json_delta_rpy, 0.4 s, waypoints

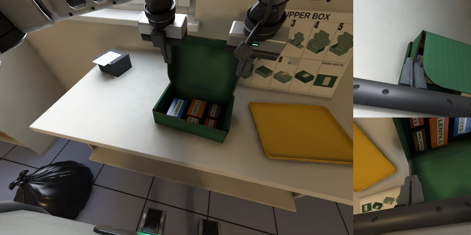R 498 -107 198, 28 -7 -96, 22 98 0, 2. L 533 110 197, 29 -3 -96, -13 -99 -1, 2. Base. Camera 115 13 427, 63 11 -77, 17 -99 0

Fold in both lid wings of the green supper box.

{"right": {"position": {"x": -42.2, "y": 11.9, "z": -26.9}, "rotation": {"roll": -2.6, "pitch": -21.2, "yaw": -4.0}, "grip": 0.00}, "left": {"position": {"x": -43.9, "y": 6.1, "z": -27.4}, "rotation": {"roll": -5.2, "pitch": -20.8, "yaw": 5.3}, "grip": 0.00}}
